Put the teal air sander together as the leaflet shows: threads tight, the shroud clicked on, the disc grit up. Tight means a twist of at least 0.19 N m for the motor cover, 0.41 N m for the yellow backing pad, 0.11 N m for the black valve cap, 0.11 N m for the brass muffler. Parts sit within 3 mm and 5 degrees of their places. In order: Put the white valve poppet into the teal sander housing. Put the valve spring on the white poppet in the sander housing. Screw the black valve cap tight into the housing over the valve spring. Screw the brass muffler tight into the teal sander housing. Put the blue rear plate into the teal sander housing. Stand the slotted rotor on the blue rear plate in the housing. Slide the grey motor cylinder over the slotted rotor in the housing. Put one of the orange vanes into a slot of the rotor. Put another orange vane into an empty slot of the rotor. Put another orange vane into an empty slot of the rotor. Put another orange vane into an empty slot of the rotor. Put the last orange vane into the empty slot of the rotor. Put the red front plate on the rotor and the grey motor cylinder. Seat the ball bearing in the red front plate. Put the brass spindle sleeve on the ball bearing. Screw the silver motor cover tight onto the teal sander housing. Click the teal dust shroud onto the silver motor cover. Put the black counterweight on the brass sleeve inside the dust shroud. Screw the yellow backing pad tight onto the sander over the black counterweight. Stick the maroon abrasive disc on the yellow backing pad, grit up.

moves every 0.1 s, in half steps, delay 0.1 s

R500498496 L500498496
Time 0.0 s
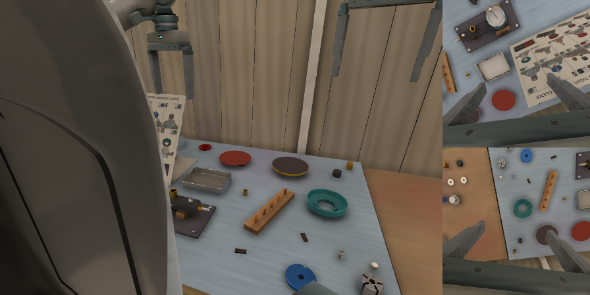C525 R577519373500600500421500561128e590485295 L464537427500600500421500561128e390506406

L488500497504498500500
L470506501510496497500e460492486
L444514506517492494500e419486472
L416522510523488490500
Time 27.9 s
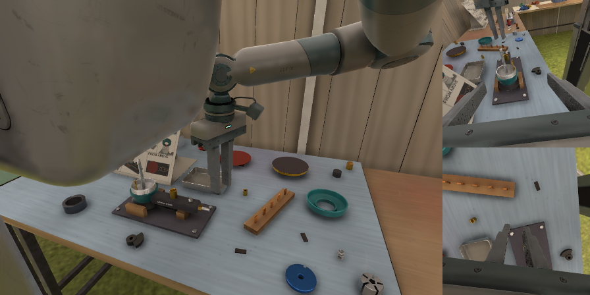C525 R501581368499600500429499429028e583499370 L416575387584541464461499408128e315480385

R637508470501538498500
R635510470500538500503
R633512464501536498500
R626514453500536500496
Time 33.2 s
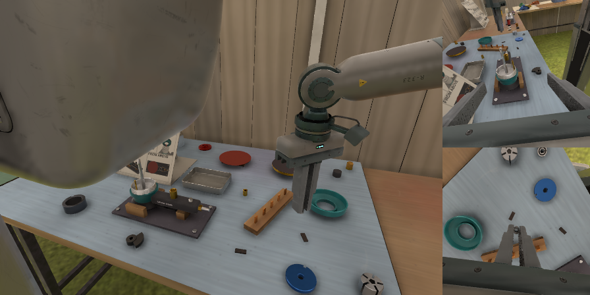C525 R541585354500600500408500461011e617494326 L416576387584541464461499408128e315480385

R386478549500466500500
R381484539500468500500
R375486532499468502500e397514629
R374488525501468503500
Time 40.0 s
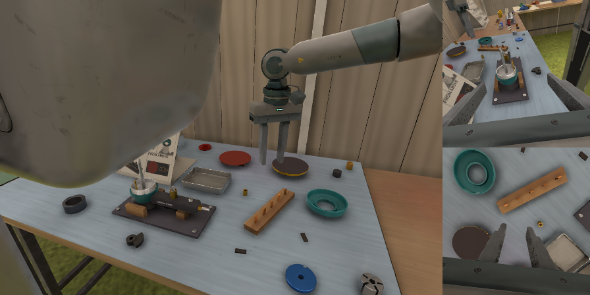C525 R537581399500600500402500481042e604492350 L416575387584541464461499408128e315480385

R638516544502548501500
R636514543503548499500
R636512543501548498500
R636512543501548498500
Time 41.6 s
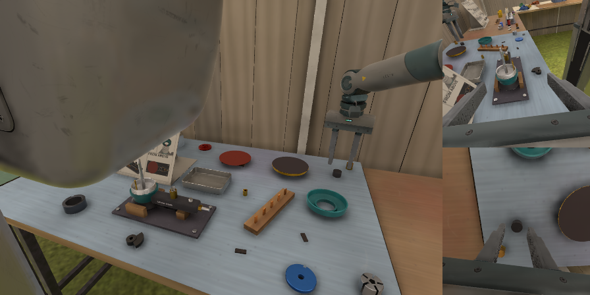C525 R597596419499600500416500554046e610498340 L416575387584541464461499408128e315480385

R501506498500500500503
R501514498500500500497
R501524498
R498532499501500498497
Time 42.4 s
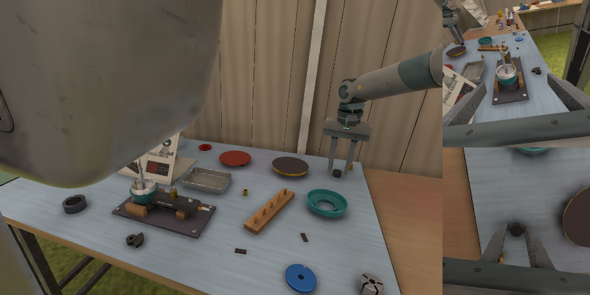C525 R597603419500600500416500554039e608501341 L416575387584541464461499408128e315480385

R498516499
hold
hold
hold
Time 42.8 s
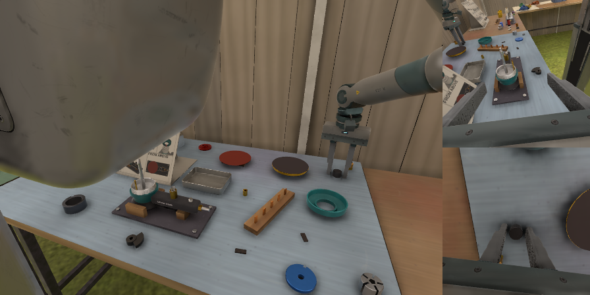C525 R597606420500600500416500554039e606503342 L416575387584541464461499408128e315480385

R501498498
hold
R501498498500500500495
R503498499
R503498499500500500495
R503498499500500500495
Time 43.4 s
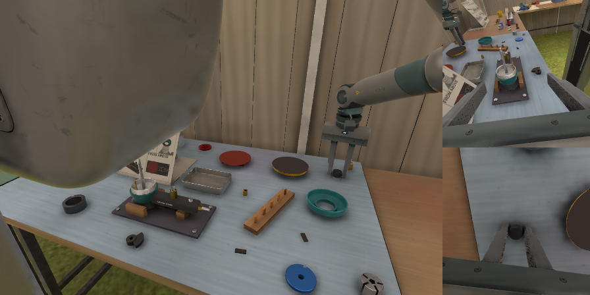C525 R597606420500600500416500554034e606503342 L416575387584541464461499408128e315480385

R503498499500500500495
R501498498500500500495
hold
R501498496502500501495
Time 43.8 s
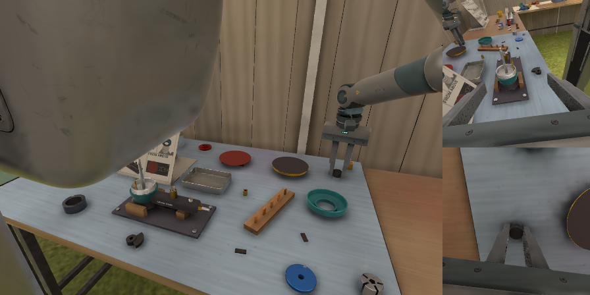C525 R597606420500600500416501554026e606503343 L416575387584541464461499408128e315480385

hold
R501498496
hold
hold
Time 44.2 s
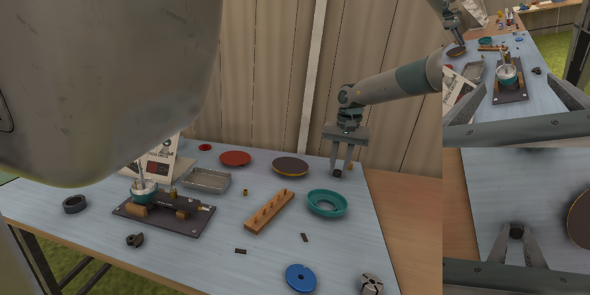C525 R597606420500600500416500554026e607503342 L416575387584541464461499408128e315480385

R497476497500496500500
R492452493497494501500
R481424488497490501500e517454494
R466412482497484501500
R440420472499474502500
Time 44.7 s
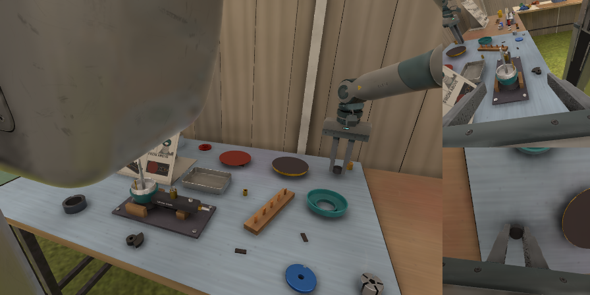C525 R596601419500600500414500552026e608500341 L416575387584541464461499408128e315480385

R414438466499464502500
R396458459499458502500
R386468457499454502500
R380472455499454502500
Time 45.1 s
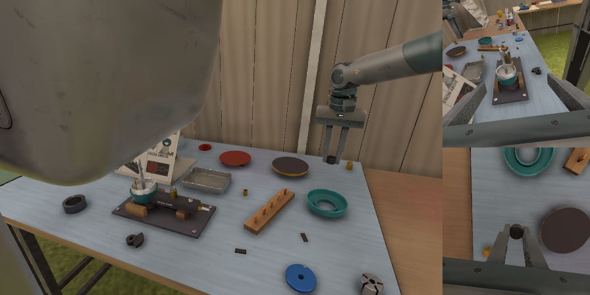C525 R585590415500600500407500538026e611494339 L416575387584541464461499408128e315480385

R378474454499452502500
R377474453499452502500
R376474455499452502500
R375476452498454499500
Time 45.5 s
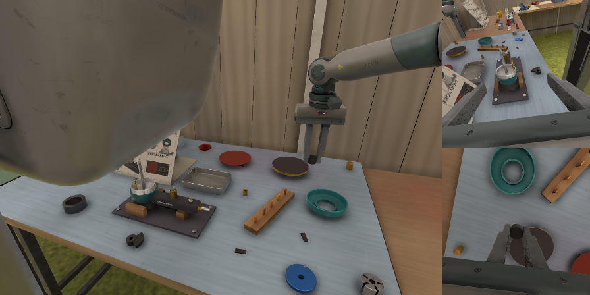C525 R567587409500600500401500514026e611492340 L416575387584541464461499408128e315480385

R377476453500454500500
R377476453500454500500
R378476454499452502500e466496553
R378478456499452502500
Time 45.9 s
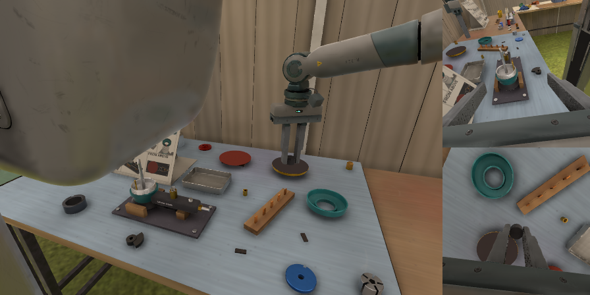C525 R548583402500600500401500489026e607492346 L416575387584541464461499408128e315480385

R378478454499452502500
R377480453499454502500
R373484452499454502500
R373490452500454500500
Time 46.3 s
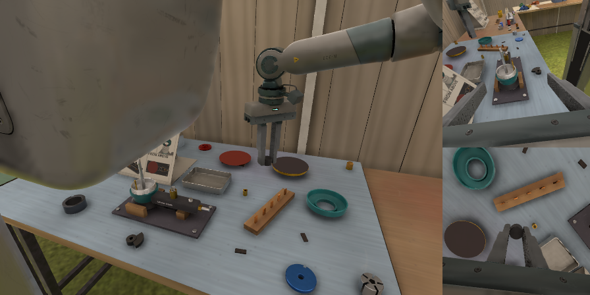C525 R529580396500600500406500465026e601492355 L416575387584541464461499408128e315480385

R373492452500454500500
R373494452500456500500
R371492451499456502500
R371492451499456502500
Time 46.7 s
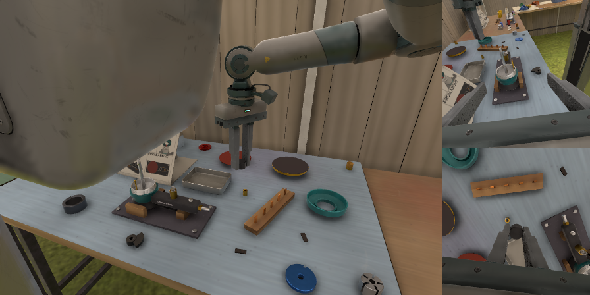C525 R509579389500600500418500443026e590494366 L416575387584541464461499408128e315480385

R369492450499456502500
R371492451499456502500
R371492451500456500500
R374498454500456500500
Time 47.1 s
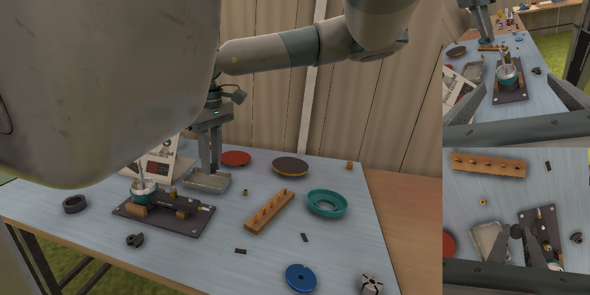C525 R490578382500600499433499426026e574497377 L416575387584541464461499408128e315480385

R381506457500460500500
R407522468499470502500
R439532480501480503500
R468530489
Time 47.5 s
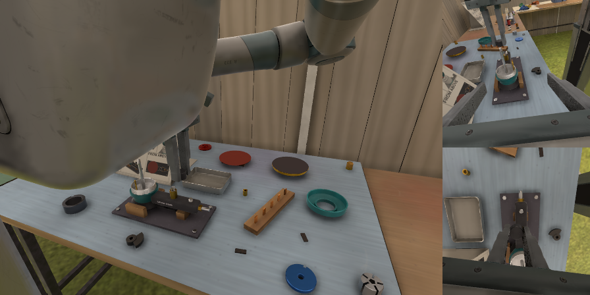C525 R471578376500600499450499413026e555499386 L416576387584541464461499408128e315480385

hold
hold
hold
hold
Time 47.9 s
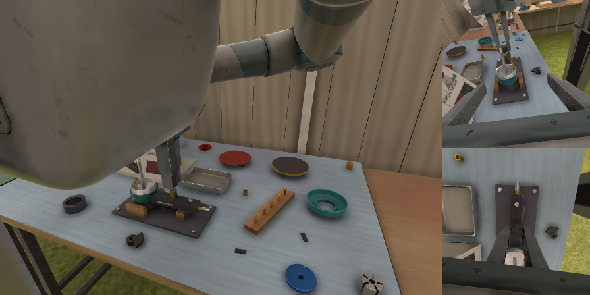C525 R467582375499600499454499411026e551502386 L416575387584541464461499408128e315480385

hold
R501502496
R503506497501502498500
R503512499
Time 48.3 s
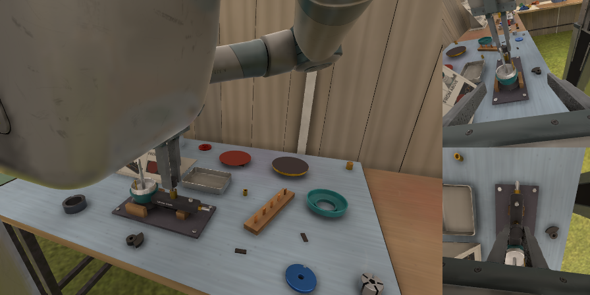C525 R467582375499600499454499411026e551502386 L416576387584541464461499408128e315480385

R503514499
R501514498501500498500
R501512498
hold
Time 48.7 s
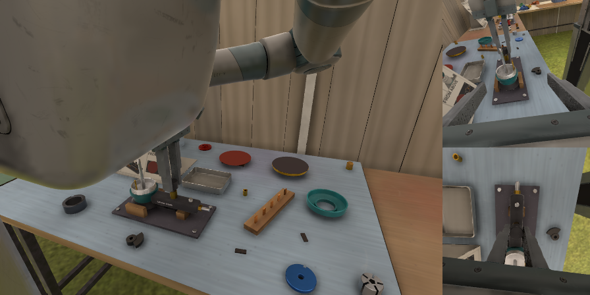C525 R467584375500600500453500412026e550503386 L416575387584541464461499408128e315480385

hold
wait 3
R501500498
R501502498
R501504498
